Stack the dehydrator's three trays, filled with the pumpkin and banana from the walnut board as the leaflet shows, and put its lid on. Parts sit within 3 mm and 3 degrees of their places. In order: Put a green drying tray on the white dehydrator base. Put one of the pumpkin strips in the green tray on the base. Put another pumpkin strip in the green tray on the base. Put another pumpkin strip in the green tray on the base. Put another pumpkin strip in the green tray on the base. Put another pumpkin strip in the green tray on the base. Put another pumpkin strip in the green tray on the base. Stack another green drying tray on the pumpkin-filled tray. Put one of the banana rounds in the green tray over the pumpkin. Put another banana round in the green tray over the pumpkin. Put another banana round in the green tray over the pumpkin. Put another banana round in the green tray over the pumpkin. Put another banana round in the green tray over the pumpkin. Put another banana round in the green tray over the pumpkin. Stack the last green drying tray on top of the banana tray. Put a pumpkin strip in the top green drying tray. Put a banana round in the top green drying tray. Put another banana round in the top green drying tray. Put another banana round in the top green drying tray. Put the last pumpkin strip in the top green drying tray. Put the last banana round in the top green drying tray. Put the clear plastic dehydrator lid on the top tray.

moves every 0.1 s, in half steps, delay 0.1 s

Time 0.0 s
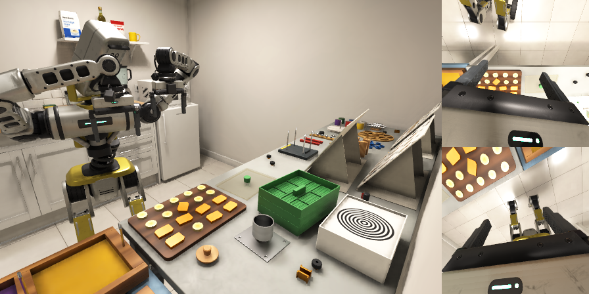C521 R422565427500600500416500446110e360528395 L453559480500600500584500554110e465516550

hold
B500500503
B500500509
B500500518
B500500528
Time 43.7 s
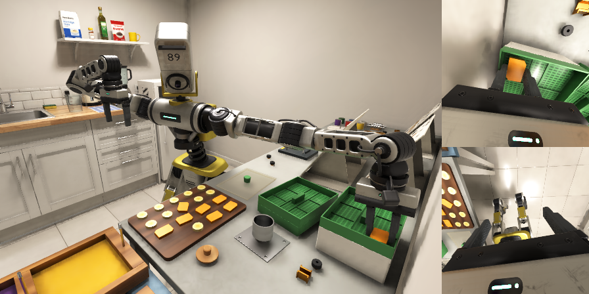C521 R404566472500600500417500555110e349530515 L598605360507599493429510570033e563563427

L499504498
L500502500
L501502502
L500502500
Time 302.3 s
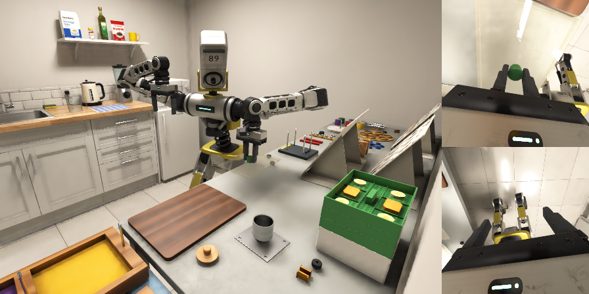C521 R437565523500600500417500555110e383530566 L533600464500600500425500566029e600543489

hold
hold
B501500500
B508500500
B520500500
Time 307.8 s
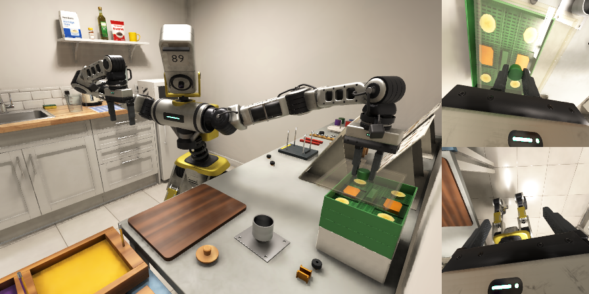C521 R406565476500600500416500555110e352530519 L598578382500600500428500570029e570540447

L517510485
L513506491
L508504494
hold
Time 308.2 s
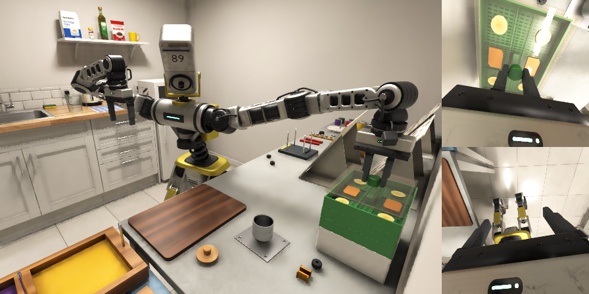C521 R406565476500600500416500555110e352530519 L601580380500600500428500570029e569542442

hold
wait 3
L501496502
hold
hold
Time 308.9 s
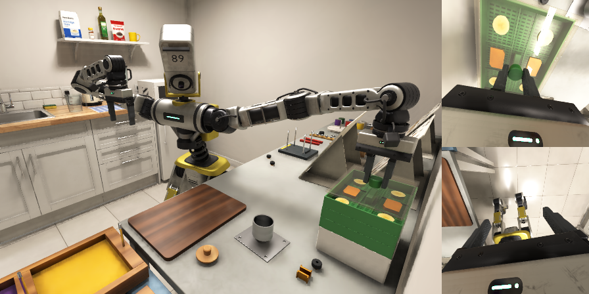C521 R406565476500600500416500555110e352530519 L602580380500600500428500570029e568542442

hold
L498502501
L498504501500502503500
L500508503
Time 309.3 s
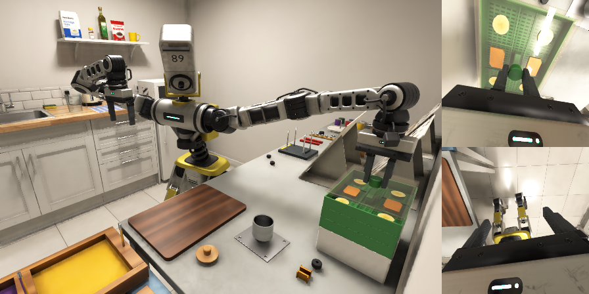C521 R406565476500600500416500555110e352530519 L601581380500600500429500570029e569542442

L501508502
L501506502
L501504502
L498504501
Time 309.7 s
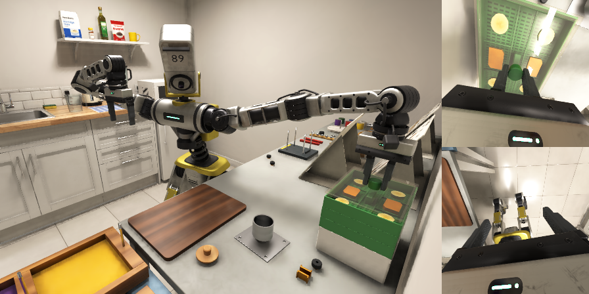C521 R406565476500600500416500555110e352530519 L602582380499600500429499570029e569543443

hold
L500502500
hold
L500502500
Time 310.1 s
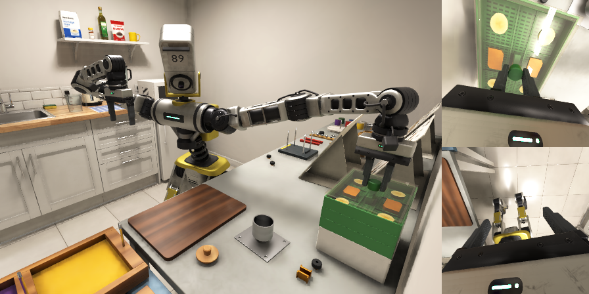C521 R406565476500600500416500555110e352530519 L602583380499600500429499570029e570543443

L500502500
L500502500
L498502501
L498502501
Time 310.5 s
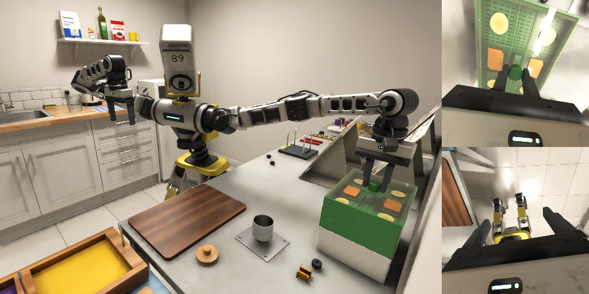C521 R406565476500600500416500555110e352530519 L602584380499600500429500570029e570543444

L498502501
L500504500
hold
L500506500
L500508500
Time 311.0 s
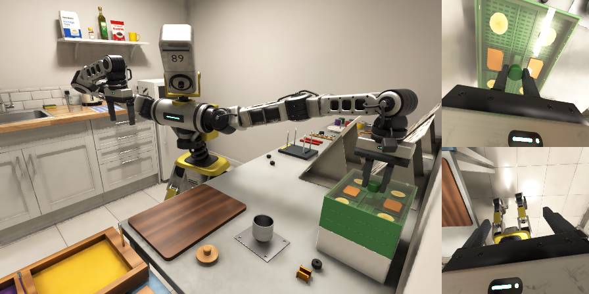C521 R406565476500600500416500555110e352530519 L601584381499600500429500570029e570544444

L500500500
hold
hold
hold
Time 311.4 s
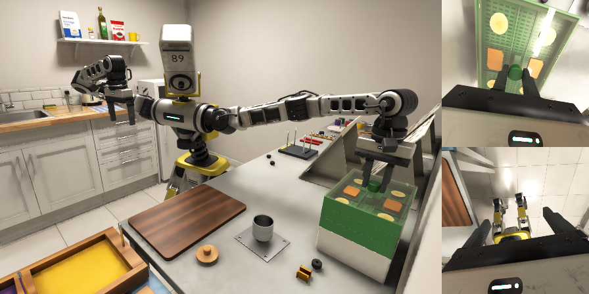C521 R406565476500600500416500555110e352531519 L602584380499600500429500570029e570544444

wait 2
L500500500500500500526
hold
L500500503
hold
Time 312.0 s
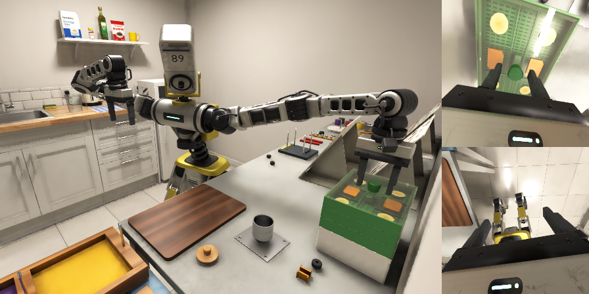C521 R406565476500600500416500555110e352530519 L602584380499600500429500570055e570544444

L500500500
L500498500
L500494500
L500484500
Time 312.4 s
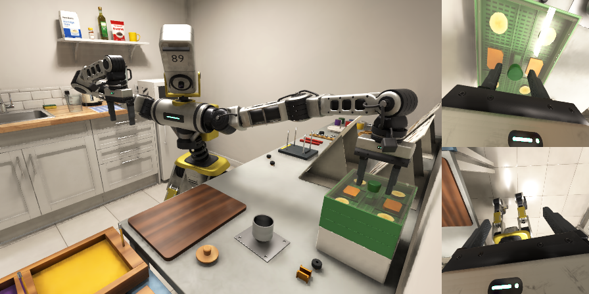C521 R406565476500600500416500555110e352530519 L601584381499600500429500570055e570543444

L500476500500500500507
L500472500
L498470501500500500512
L492468509
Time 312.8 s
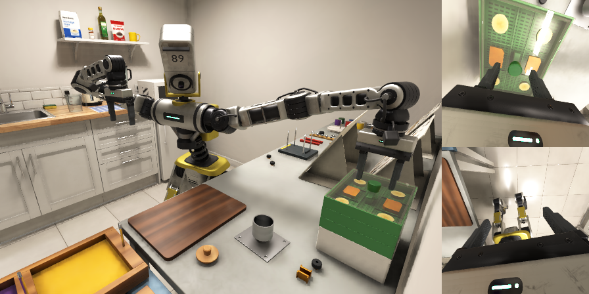C521 R406565476500600500416500555110e352530519 L601578381499600500429500570074e568541442

L480468517500500500511
L467472529
L454478542500500500510e521470572
L440484554
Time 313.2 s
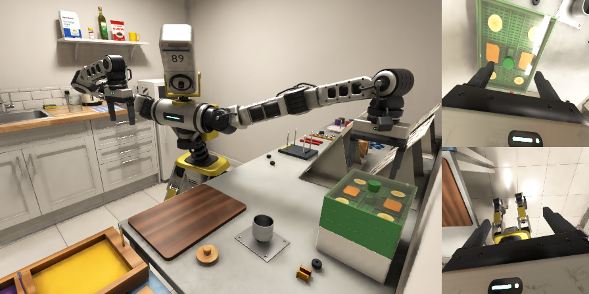C521 R406565476500600500416500555110e352530519 L596572385500600500429500571095e571536452

L430488564501500502508e514470587
L429490565
L429490565501500502505
L432490563
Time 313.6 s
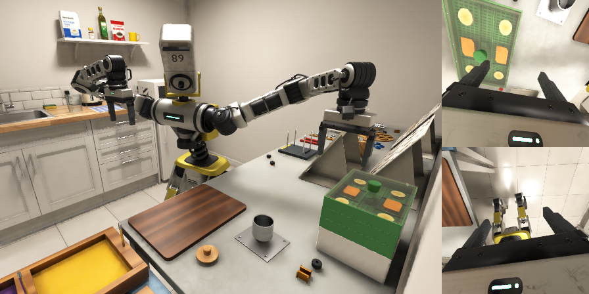C521 R406565476500600500416500555110e352530519 L579569401500600500429500571108e574531471

L437492556
L446496548
L455498540
L464498532
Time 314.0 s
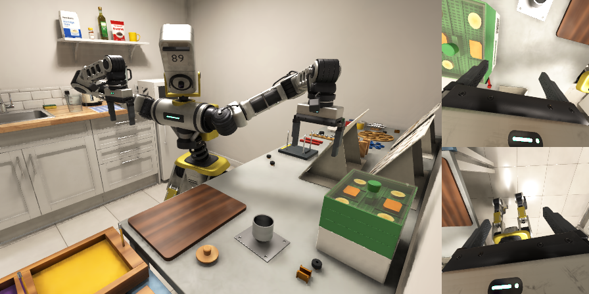C521 R406565476500600500416500555110e352530519 L568568411500600500429500570108e573529482

L473498525
L482498516
L488498511
L492500506
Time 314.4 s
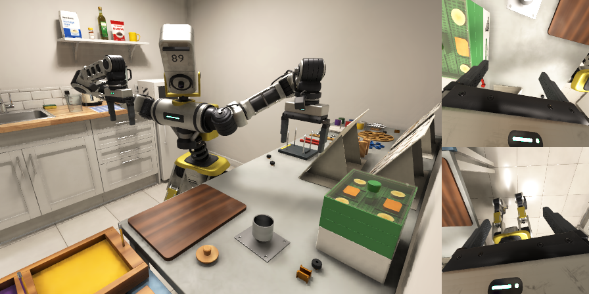C521 R406565476500600500416500555110e352530519 L563568415499600500429500571108e573529485

L497500502
hold
hold
hold
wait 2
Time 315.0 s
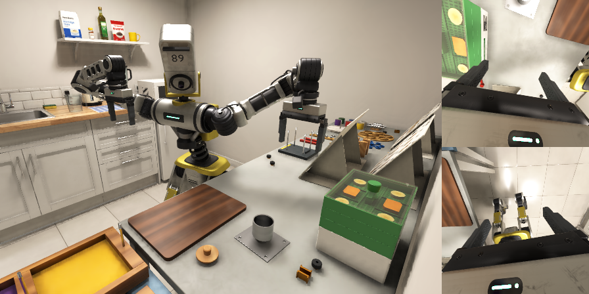C521 R406565476500600500416500555110e352530519 L563568416499600500429499571108e573529486

L499502498
hold
hold
hold
hold
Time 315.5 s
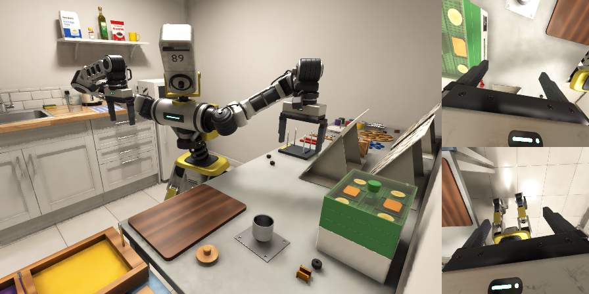C521 R406565476500600500416500555110e352530519 L563568416499600500429499571108e573529485

hold
hold
hold
hold
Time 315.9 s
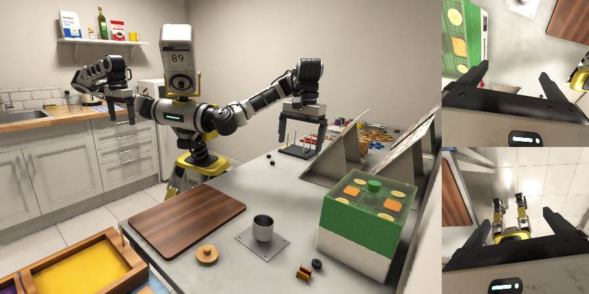C521 R406565476500600500416500555110e352530519 L563568416499600500429499571108e573529485

hold
hold
hold
hold
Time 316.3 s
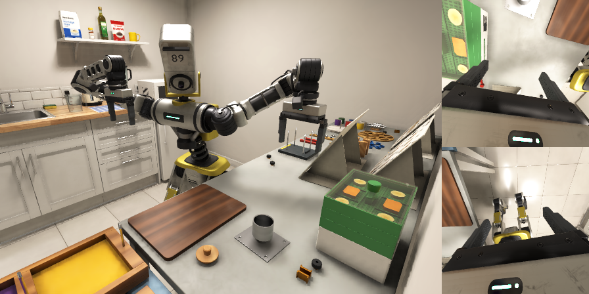C521 R406565476500600500416500555110e352530519 L563568416499600500429499571108e573529485

done
